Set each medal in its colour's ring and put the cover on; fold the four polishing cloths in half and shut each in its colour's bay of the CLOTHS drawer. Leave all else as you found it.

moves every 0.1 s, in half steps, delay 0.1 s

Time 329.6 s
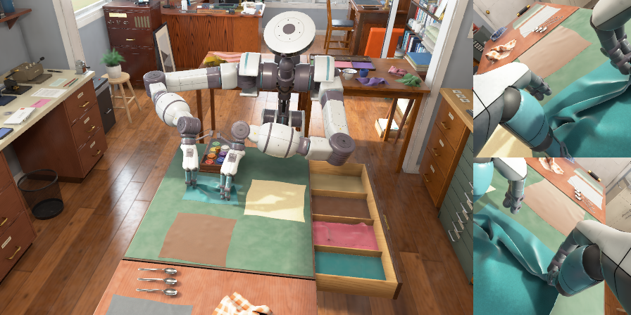C534 R451755583500600501497501400000t522557650i525574654m506565651e393690708 L491755573500600500525500597119t522511653i530371654m506371655e612721595

L499500496
L501500497498500501500
L501500496496500501500
L501500496
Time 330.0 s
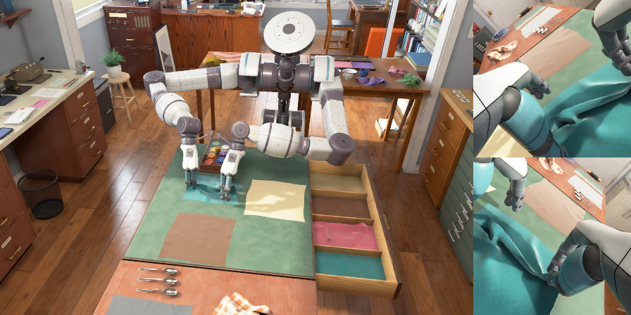C534 R451755583500600501497501400000t522557650i525574654m506565651e393690708 L491755572500600498524502597119t521514652i530370653m506370654e612721595

L501502496498500501500
L501502496498500501500
L501502496498500501500
L501502496498500501500
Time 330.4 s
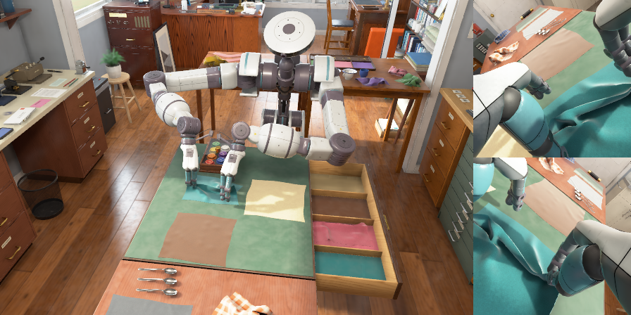C534 R451755583500600501497501400000t522557650i525574654m506565651e393690708 L491755571499600497524504597119t521514652i530370653m506370654e612721595

L502502495498500501500
L502502495498500501500
hold
L500502500498500501500
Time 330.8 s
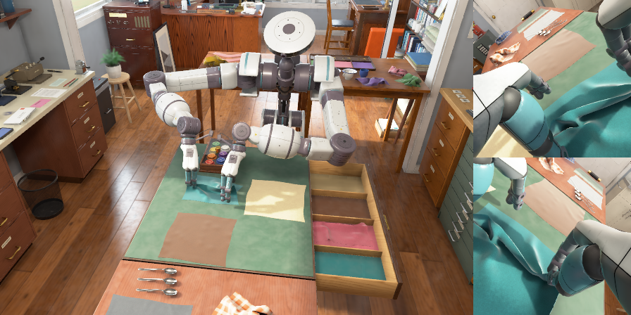C534 R451755583500600501497501400000t522557650i525574654m506565651e393690708 L491756570498600495524505597119t521514652i530370653m506370654e613721595

L500500500
L499502498
L499506498
L500512500
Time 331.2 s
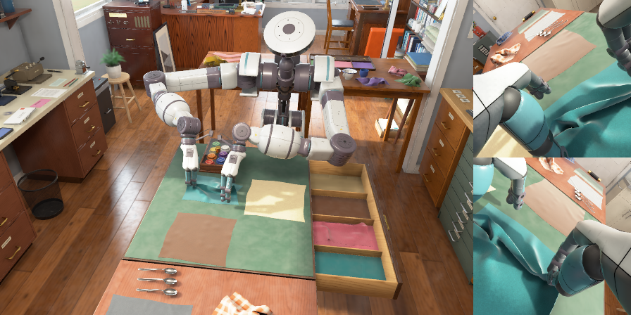C534 R451755583500600501497501400000t522557650i525574654m506565651e393690708 L491756570498600495524506597119t521514652i530370653m506370654e613721595

L500516500
L500518500e501502502
L498516501
L497514499
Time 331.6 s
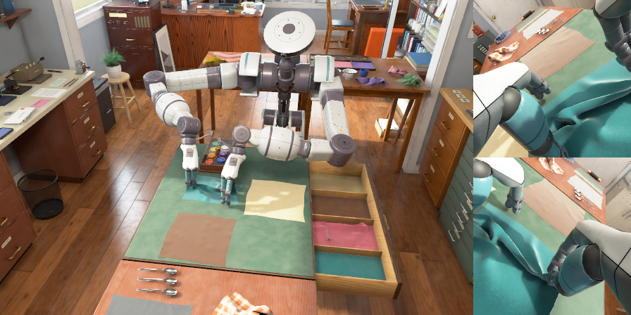C534 R451755583500600501497501400000t522557650i525574654m506565651e393690708 L491759570498600495524506597119t521514652i530370653m506370654e613723596

L500512500
L502508499
hold
hold
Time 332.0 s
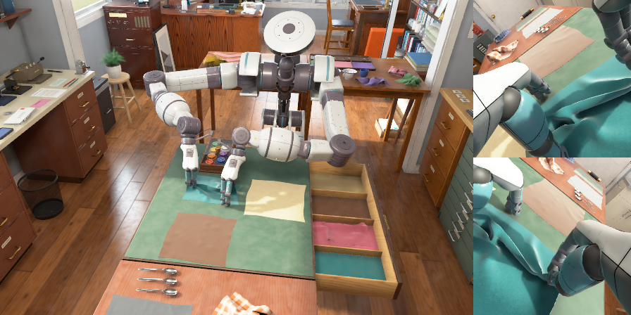C534 R451755583500600501497501400000t522557650i525574654m506565651e393690708 L491761570498600495524505597119t521514652i530370653m506370654e613723596

L501506504t500499500
L501508510
L502508516
L503508520
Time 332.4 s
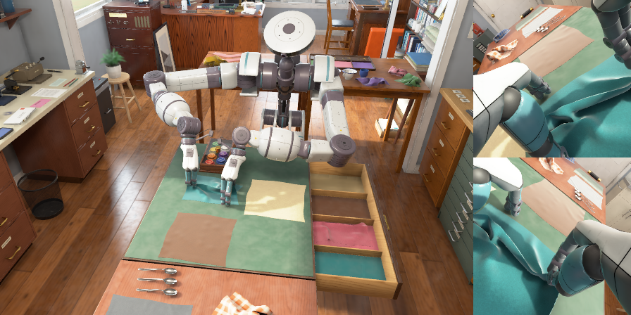C534 R451755583500600501497501400000t522557650i525574654m506565651e393690708 L491761571498600496524505597119t521511652i530370653m506370654e613724596

L502508525t501504499
L503506527
L502506529t501507498
L503506527t501507498e500502500
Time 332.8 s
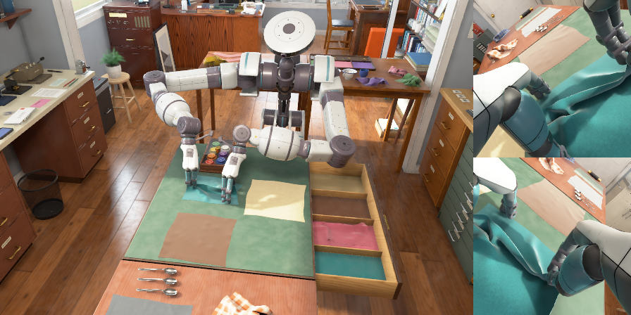C534 R451755583500600501497501400000t522557650i525574654m506565651e393690708 L492761575498600496524505597119t521510653i530370653m506370654e614725597

L502506525t501507497e500502500
L503506520t502506498e500502500
L502506516t502505498
L502504512t503502499
